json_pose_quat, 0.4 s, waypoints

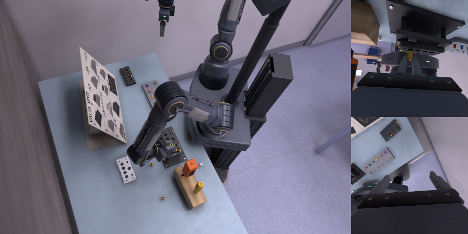R 359 -265 321, 0 0 -100, 0 -100 0, 110. L 250 272 115, -63 -52 -58, 64 -77 0, 13. Base. Camera 339 835 1349, -7 -50 -86, -99 -8 12
{"right": {"position": [0.359, -0.265, 0.321], "rotation": [0.000, 1.000, -0.001, 0.000], "gripper": 0.110}, "left": {"position": [0.250, 0.272, 0.115], "rotation": [0.157, 0.836, 0.300, -0.432], "gripper": 0.013}, "base": [0.000, 0.000, 0.000]}

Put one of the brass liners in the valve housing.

{"right": {"position": [0.358, -0.265, 0.321], "rotation": [0.000, 1.000, -0.001, 0.001]}, "left": {"position": [0.250, 0.272, 0.113], "rotation": [0.154, 0.836, 0.302, -0.430], "gripper": 0.000}}
